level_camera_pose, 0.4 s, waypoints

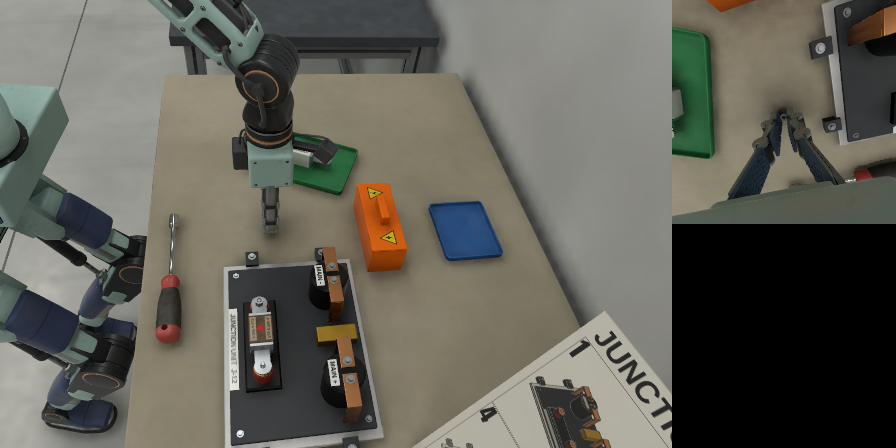R -48 649 536, 0 100 0, 14 0 -99, 11. Camera 674, 7 77 63, 100 -9 0
R488662384500600500514500401011

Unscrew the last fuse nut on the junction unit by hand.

R488661384500600500514500401024
